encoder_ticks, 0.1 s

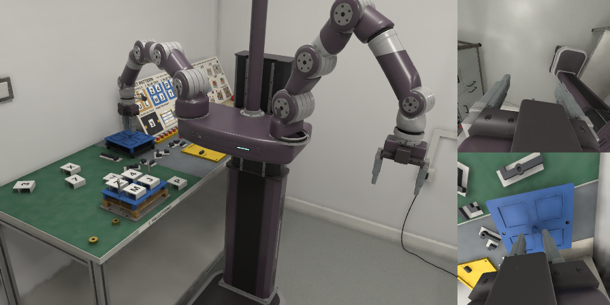R joints 112 62 20 55 0 43 -106, -132 -663 108, 0 0 -100, -11 -99 0, 36. L joints 72 22 0 116 0 42 -72, 172 527 324, 0 0 -100, 0 -100 0, 94. Torso joints 840. Base. Camera 1167 547 817, -80 -42 -43, -48 88 4
3322,2751,2278,2674,2047,2538,847,36,2862,2297,2050,3367,2048,2527,1234,94,840,0,0,2048

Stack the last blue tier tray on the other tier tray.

3322,2754,2278,2673,2047,2537,847,36,2862,2297,2050,3367,2048,2527,1234,94,840,0,0,2048
